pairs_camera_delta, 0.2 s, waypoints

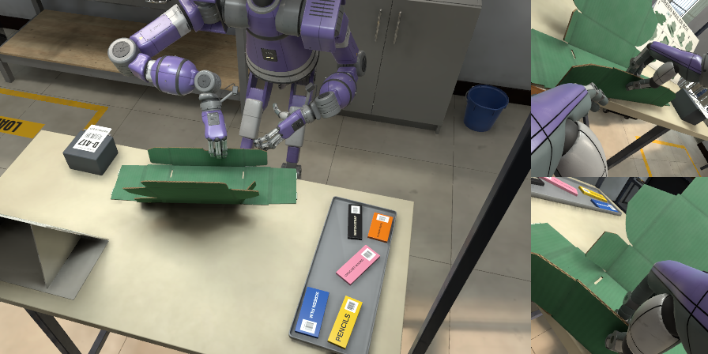R -136 -74 1499, 4 77 64, 15 62 -77, 0, tips 16 40 124, 21 53 126, 4 51 125, -12 48 121. L -9 -176 1585, -86 -9 51, 37 -80 48, 96, tips 15 36 106, 21 -130 107, 4 -131 108, -13 -131 104. Base. Camera 1916, -2 -67 -74

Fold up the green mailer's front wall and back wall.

R: position x=+0 y=+1 z=+1 rotation rx=+0.1 ry=+0.0 rz=+0.0 thumb thumb_x=-1 thumb_y=+28 thumb_z=-14 index index_x=-2 index_y=-22 index_z=-11 middle middle_x=+0 middle_y=-6 middle_z=-3 ring ring_x=+1 ring_y=-2 ring_z=-1 | L: position x=+4 y=+6 z=-5 rotation rx=-0.3 ry=+0.0 rz=-0.6 thumb thumb_x=+0 thumb_y=+0 thumb_z=+0 index index_x=+0 index_y=+0 index_z=+0 middle middle_x=+0 middle_y=+1 middle_z=+0 ring ring_x=+0 ring_y=+1 ring_z=+0 | base forward=+0 left=+0 turn_left=+0.0
